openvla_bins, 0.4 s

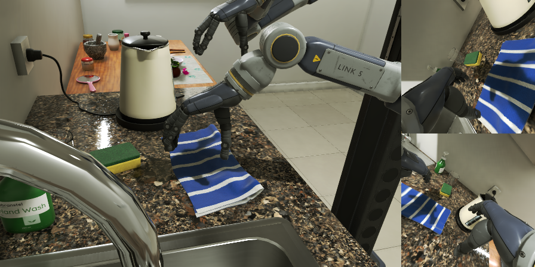R 53 -200 804, -14 89 44, -96 -1 -29, 96, tips 15 -12 123, 21 105 125, 4 106 125, -13 107 122, -28 104 103. L -4 27 626, -13 94 30, 97 19 -16, 85, tips 15 4 124, 21 -96 125, 4 -97 126, -12 -98 122, -28 -97 106. Camera 413, 3 -88 -48

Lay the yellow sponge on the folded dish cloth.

141 107 144 127 126 135 255 128 128 128 128 128 128 128 128 128 128 128 128 128 128 128 95 119 137 108 167 160 225 128 128 128 128 128 128 128 128 128 128 128 128 128 128 128
